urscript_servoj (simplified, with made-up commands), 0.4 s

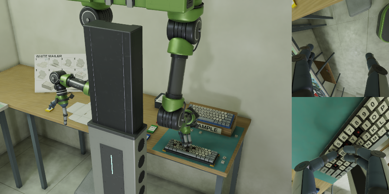R joints -3 -24 93 34 -46 119, 305 -172 831, -5 -5 -100, -70 -71 7, 14, tips 0 -16 130, 12 15 130, -12 15 130. L joints 91 -14 112 -13 -115 -18, 46 524 976, -4 36 -93, -27 -90 -33, 126, tips 0 75 145, 12 -74 147, -12 -74 147. Torso joints 833. Base. Camera -1126 -686 1933, 78 42 -47, 47 -88 0
right: servoj([-0.0508, -0.4216, 1.6198, 0.5893, -0.7971, 2.0713])
right: rq_move(228)
right: set_thumb([0.000, -0.016, 0.130])
right: set_index([0.012, 0.015, 0.130])
right: set_middle([-0.012, 0.015, 0.130])
left: servoj([1.5954, -0.2524, 1.9496, -0.2336, -2.0001, -0.3144])
left: rq_move(0)
left: set_thumb([0.000, 0.075, 0.145])
left: set_index([0.012, -0.074, 0.147])
left: set_middle([-0.012, -0.074, 0.147])
set_torso([0.833])
set_base([0.000, 0.000, 0.0000])

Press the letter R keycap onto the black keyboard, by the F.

right: servoj([-0.0491, -0.4236, 1.6256, 0.5879, -0.8011, 2.0726])
right: rq_move(213)
right: set_thumb([0.000, -0.018, 0.130])
right: set_index([0.012, 0.019, 0.130])
right: set_middle([-0.012, 0.019, 0.130])
